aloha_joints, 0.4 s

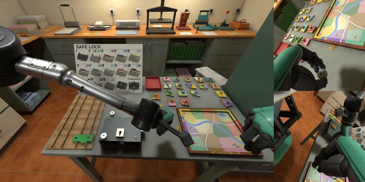R joints -2 63 28 133 112 -98 -50, 295 -262 1003, 0 0 -100, -3 100 0, 0, tips 15 59 118, 22 44 122, 5 40 120, -10 42 57, -21 42 51. L joints 111 23 -117 122 48 -54 84, 396 -60 882, 0 0 -100, -84 55 0, 16, tips 15 -31 124, 24 -62 126, 6 -63 125, -10 -43 56, -22 -41 51. Torso joints 243. Base. Head 6 34. Camera 143 10 1304, 75 9 -66, 11 -99 -1
[1.932, 0.399, -2.037, 2.130, 0.845, -0.951, 1.474, 0.17, 0.015, -0.031, 0.124, 0.024, -0.062, 0.126, 0.006, -0.063, 0.125, -0.010, -0.043, 0.056, -0.022, -0.041, 0.051, -0.040, 1.097, 0.490, 2.314, 1.952, -1.717, -0.866, 0.00, 0.015, 0.059, 0.118, 0.022, 0.044, 0.122, 0.005, 0.040, 0.120, -0.010, 0.042, 0.057, -0.021, 0.042, 0.051, 0.243, 0.000, 0.000, 0.000, 0.110, 0.591]

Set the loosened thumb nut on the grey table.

[1.930, 0.419, -2.101, 2.097, 0.838, -0.762, 1.285, 0.01, 0.017, -0.042, 0.121, 0.023, -0.054, 0.123, 0.007, -0.059, 0.124, -0.010, -0.043, 0.056, -0.021, -0.041, 0.052, -0.043, 1.096, 0.487, 2.314, 1.948, -1.716, -0.869, 0.00, 0.017, 0.064, 0.116, 0.021, 0.040, 0.121, 0.005, 0.041, 0.120, -0.010, 0.042, 0.057, -0.021, 0.042, 0.051, 0.245, 0.000, 0.000, 0.000, 0.110, 0.591]
